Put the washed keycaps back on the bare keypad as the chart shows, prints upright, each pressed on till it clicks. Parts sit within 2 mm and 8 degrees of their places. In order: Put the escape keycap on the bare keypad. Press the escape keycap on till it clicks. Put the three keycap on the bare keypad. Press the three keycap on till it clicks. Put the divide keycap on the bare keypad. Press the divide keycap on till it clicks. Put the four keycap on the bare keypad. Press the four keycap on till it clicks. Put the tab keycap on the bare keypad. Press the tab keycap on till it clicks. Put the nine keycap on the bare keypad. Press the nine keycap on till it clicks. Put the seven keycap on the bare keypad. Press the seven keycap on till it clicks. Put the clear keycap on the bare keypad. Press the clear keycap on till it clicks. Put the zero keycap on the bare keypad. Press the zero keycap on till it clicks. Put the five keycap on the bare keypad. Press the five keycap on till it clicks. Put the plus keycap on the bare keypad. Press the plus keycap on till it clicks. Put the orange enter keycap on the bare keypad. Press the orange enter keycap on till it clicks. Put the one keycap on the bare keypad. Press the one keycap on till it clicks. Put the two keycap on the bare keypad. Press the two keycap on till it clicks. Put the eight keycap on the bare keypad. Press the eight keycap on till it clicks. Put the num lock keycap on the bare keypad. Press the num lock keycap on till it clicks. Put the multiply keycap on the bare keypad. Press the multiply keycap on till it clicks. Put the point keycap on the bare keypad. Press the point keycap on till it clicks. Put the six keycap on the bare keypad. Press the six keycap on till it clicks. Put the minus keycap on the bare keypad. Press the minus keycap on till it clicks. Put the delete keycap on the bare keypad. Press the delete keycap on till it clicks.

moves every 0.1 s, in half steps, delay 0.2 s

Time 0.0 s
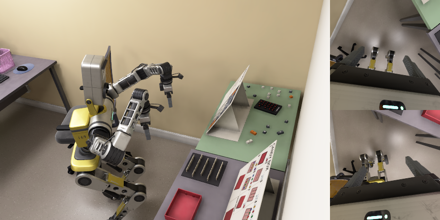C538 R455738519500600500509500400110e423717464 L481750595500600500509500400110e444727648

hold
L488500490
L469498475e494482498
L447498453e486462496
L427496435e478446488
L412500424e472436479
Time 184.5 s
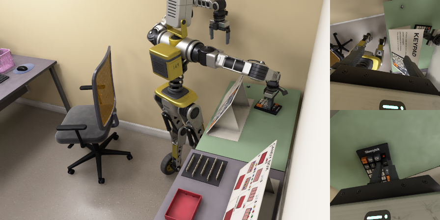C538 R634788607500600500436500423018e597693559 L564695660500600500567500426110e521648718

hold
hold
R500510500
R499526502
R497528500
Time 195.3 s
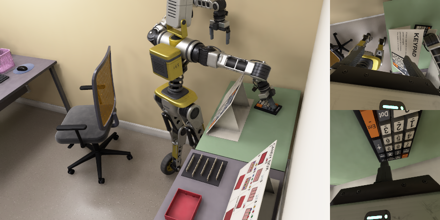C538 R639789603539586468562500578000e601697564 L564696660500600500567500426110e521648718

R502418518519510521540
R500434514513508516540
R500456510507506510530
R501478506504504505500
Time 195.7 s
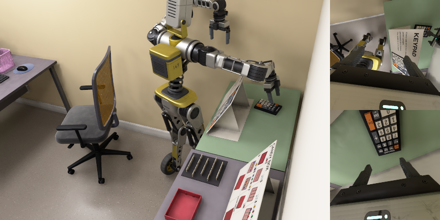C538 R639774605522596481567500574079e595693557 L564695660500600500567500426110e521648718

hold
hold
hold
hold
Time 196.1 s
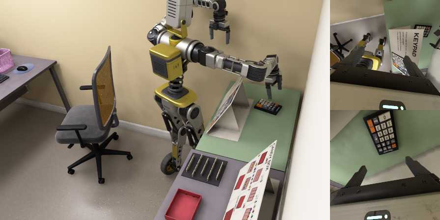C538 R639765607514598486570500572110e594692556 L564695660500600500567500426110e521648718

hold
hold
hold
hold
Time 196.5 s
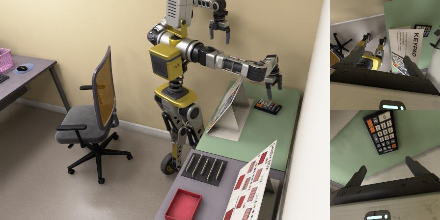C538 R639766607515598485570500572110e594692556 L564695660500600500567500426110e521648718

hold
hold
hold
hold
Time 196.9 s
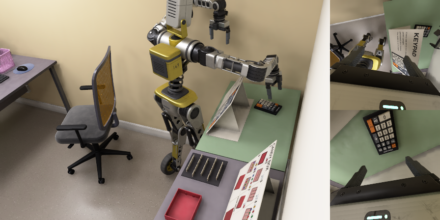C538 R639766607515598485570500572110e594692556 L564695660500600500567500426110e521648718

done
